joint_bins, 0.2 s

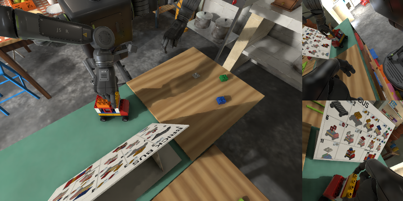R joints 144 31 -124 128 85 -82 125, 427 -156 121, 2 1 -100, 81 -59 1, 38, tips 14 11 124, 14 83 125, 7 45 63, -10 43 56, -22 42 51. L joints 111 86 -88 134 121 -69 -34, 300 235 113, 0 0 -100, -17 99 0, 61, tips 15 -9 124, 24 -85 125, 6 -85 126, -10 -41 66, -21 -39 59. Torso joints 206. Base. Camera 768 -229 592, -44 32 -84, 59 80 -1

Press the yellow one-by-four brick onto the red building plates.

124 127 126 130 123 129 133 61 128 128 128 128 128 128 128 128 128 128 128 128 128 128 128 128 128 128 128 128 128 128 162 128 128 128 128 128 128 128 128 128 128 128 128 128 128 128 128 128 128 128
